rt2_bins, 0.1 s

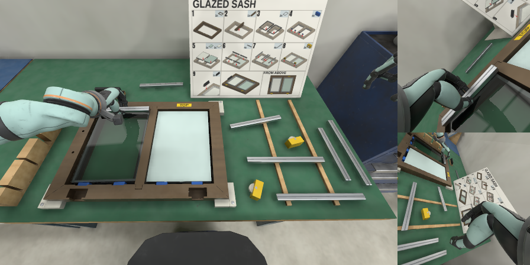R 441 -407 200, 0 0 -100, 71 71 0, 25, tips 13 13 104, 13 65 106, 5 37 62. L 543 231 47, 24 -2 -97, -97 4 -24, 11, tips 13 -28 104, 18 -52 105, 3 -52 105. Base. Camera 182 -3 431, 56 -2 -83, -3 -100 1

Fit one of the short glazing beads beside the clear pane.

0 128 128 128 128 128 128 175 128 128 128 128 128 128 128 128 128 128 129 126 128 128 128 255 128 128 128 128 128 128 128 128 128 128 128 128
